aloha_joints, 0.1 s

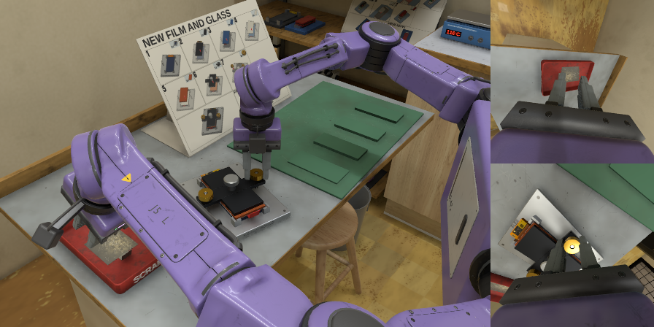R joints 105 34 83 95 -41 -110 -13, 509 -108 58, 0 0 -100, -95 -31 0, 28. L joints 118 43 72 77 -53 -78 -59, 671 236 159, 46 -20 -86, 79 -34 50, 26. Torso joints 680. Base. Camera 287 637 654, 25 -76 -59, -95 -31 0
[2.061, 0.758, 1.251, 1.339, -0.924, -1.366, -1.036, 0.28, 1.836, 0.595, 1.447, 1.657, -0.724, -1.922, -0.219, 0.30, 0.680, 0.000, 0.000, 0.000]

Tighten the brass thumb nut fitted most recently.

[2.060, 0.758, 1.251, 1.337, -0.924, -1.365, -1.038, 0.28, 1.934, 0.575, 1.327, 1.657, -0.699, -1.827, 0.295, 0.18, 0.680, 0.000, 0.000, 0.000]
